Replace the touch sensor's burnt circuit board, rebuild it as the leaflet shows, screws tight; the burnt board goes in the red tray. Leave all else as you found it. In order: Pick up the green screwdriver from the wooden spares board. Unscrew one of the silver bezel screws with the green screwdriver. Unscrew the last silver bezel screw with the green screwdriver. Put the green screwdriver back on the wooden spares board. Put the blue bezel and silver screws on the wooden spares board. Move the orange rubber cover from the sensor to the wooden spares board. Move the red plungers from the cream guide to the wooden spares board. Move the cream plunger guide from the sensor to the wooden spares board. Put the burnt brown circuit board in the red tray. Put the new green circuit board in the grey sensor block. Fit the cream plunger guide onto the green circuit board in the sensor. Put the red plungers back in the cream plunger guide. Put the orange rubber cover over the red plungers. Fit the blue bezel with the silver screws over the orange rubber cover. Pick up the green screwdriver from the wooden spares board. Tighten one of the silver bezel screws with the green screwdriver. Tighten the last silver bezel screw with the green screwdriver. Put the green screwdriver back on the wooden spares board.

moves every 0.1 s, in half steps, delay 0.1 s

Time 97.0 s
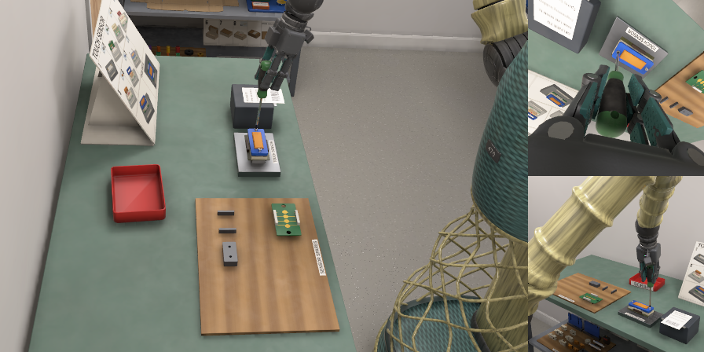C539 R519714606473595487542499409030e611598684

R491512511502416500500e476604583
R489512509502416500500e472594562
R485512507502414500500e467582540
R488512505502412502500e464568522
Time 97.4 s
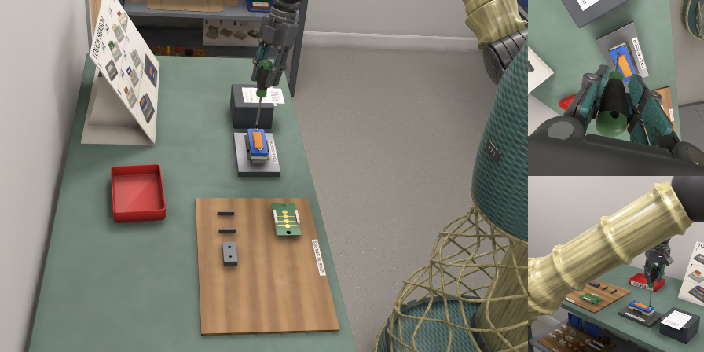C539 R517714609488595473591499458030e605624705

R486512501502416502500e462550505
R486512499502424502500e460536493
R490512499500442502500
R494512500500472502500
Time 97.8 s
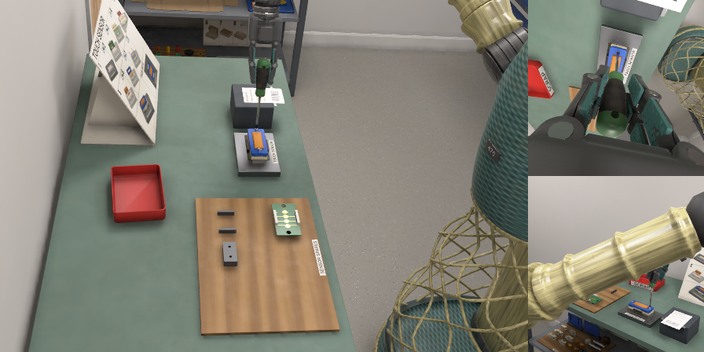C539 R514714609506595471599499517030e598633704

hold
hold
R500496498502506502500
R502482498502510502500
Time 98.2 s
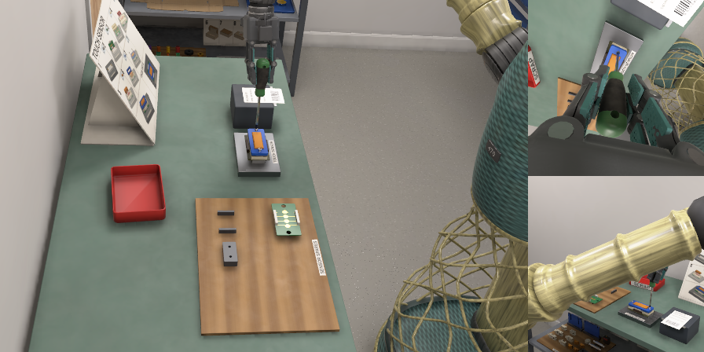C539 R514714609508595471597499523030e597633704

R502468498
R501462492504504500500
R501462482510504497500
R500466470517504493500
